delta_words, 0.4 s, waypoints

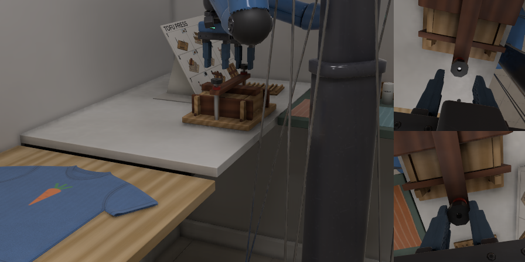R 152 360 1763, 0 100 0, -90 0 43, 31. L 53 313 1560, 0 100 0, 90 0 -44, 46. Base. Camera 506, 0 32 95, 100 1 0

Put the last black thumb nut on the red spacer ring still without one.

R down 4 tipaway 0 open 14 L right 0 tipaway 0 B500500500
